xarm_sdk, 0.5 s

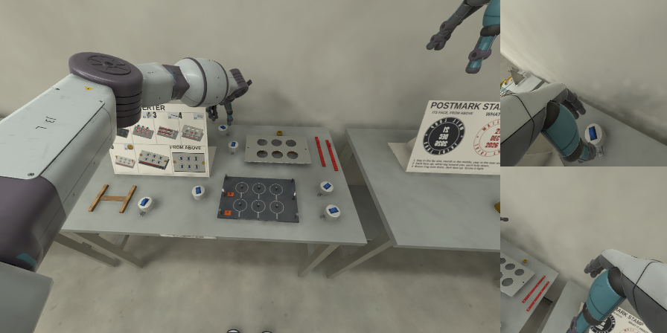R 669 -466 491, 0 0 -100, 100 0 0, 119, tips 21 -14 152, 30 130 154, 6 130 155. L 931 181 88, 0 0 -100, -51 -86 0, 67, tips 22 -14 153, 30 -102 155, 6 -102 155. Base. Head 3 50. Camera 144 3 662, 64 3 -77, 4 -100 0
right.set_servo_cartesian([668.8, -466.2, 490.7, 179.8, 0.1, 90.0])
right.set_gripper_position(850)
right.move_thumb(21.3, -13.6, 151.9)
right.move_index(30.0, 129.6, 153.6)
right.move_middle(5.7, 130.3, 154.5)
left.set_servo_cartesian([930.9, 180.8, 88.0, 179.9, -0.3, -30.4])
left.set_gripper_position(482)
left.move_thumb(21.5, -14.1, 153.4)
left.move_index(29.7, -102.2, 154.7)
left.move_middle(6.0, -101.7, 154.5)
base.move(0.0, 0.0, 0.0)
head.move(2.6, 50.0)

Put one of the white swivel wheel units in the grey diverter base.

right.set_servo_cartesian([668.9, -466.2, 490.6, 179.8, 0.1, 90.0])
right.move_thumb(21.2, -13.5, 151.9)
left.set_servo_cartesian([934.1, 178.9, 43.5, 180.0, -0.2, -30.4])
left.set_gripper_position(430)
left.move_thumb(21.6, -19.9, 153.4)
left.move_index(29.7, -97.5, 154.2)
left.move_middle(6.0, -99.0, 154.5)
base.move(-0.1, 0.1, 0.0)
